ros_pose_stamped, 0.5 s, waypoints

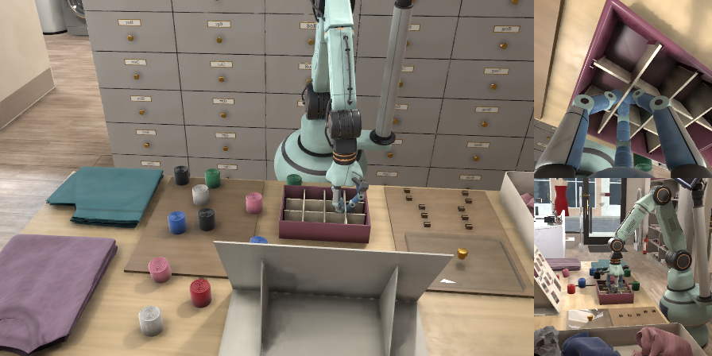R 333 69 50, 0 7 -100, 2 -100 -7, 1, tips 0 -10 146, 6 5 144, -6 5 145. Base. Camera 1454 -8 822, -85 -10 -52, -11 99 -1
pose: {position: {x: 0.3335, y: 0.0693, z: 0.0496}, orientation: {x: -0.999, y: -0.008, z: -0.002, w: 0.034}}
gripper: {position: 0.0006}
thumb: {thumb_x: 0.0000, thumb_y: -0.0097, thumb_z: 0.1457}
index: {index_x: 0.0058, index_y: 0.0046, index_z: 0.1443}
middle: {middle_x: -0.0063, middle_y: 0.0046, middle_z: 0.1445}
base: {forward: 0.0000, left: 0.0000, turn_left: 0.000}

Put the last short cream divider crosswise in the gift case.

pose: {position: {x: 0.3334, y: 0.0678, z: 0.0599}, orientation: {x: -0.999, y: -0.013, z: 0.001, w: 0.035}}
gripper: {position: 0.0060}
thumb: {thumb_x: 0.0000, thumb_y: -0.0120, thumb_z: 0.1460}
index: {index_x: 0.0077, index_y: 0.0058, index_z: 0.1442}
middle: {middle_x: -0.0082, middle_y: 0.0058, middle_z: 0.1445}
